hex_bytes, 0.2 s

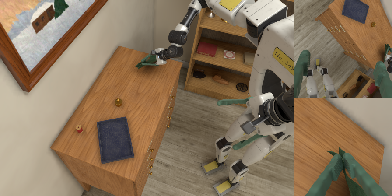R -18 1103 1104, -74 62 27, -18 -57 80, 3. L 256 627 363, -34 89 31, -29 -41 87, 124. Camera 1242, 0 81 59, 100 0 0

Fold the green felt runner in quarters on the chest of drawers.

8A073F83083C76C6DAFFF800802801800800801000
